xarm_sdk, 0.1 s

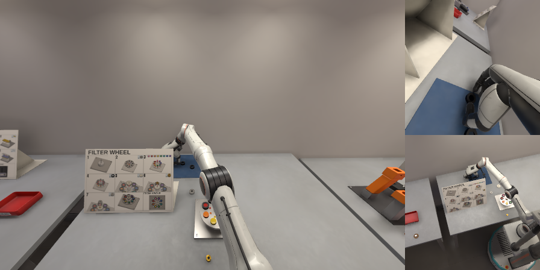R 774 359 10, 0 0 -100, 22 97 0, 22, tips 24 36 155, 24 96 157, 9 62 105, -14 57 94, -30 55 85. Base. Camera 34 155 629, 88 -2 -47, -3 -100 0
arm.set_servo_cartesian([774.4, 358.6, 10.0, -179.7, 0.1, 167.1])
arm.set_gripper_position(134)
arm.move_thumb(24.2, 36.2, 154.5)
arm.move_index(23.9, 96.4, 156.6)
arm.move_middle(8.6, 61.7, 105.5)
arm.move_ring(-13.9, 56.9, 93.5)
arm.move_little(-30.0, 55.3, 84.6)
base.move(0.0, 0.0, 0.0)

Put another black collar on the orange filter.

arm.set_servo_cartesian([774.6, 358.6, 2.7, -179.7, 0.0, 167.1])
arm.set_gripper_position(132)
arm.move_thumb(24.3, 36.3, 154.5)
arm.move_index(23.8, 96.4, 156.5)
arm.move_middle(8.3, 62.3, 105.6)
arm.move_ring(-14.6, 56.9, 94.2)
arm.move_little(-30.4, 55.4, 85.1)
base.move(0.1, -0.2, 0.0)
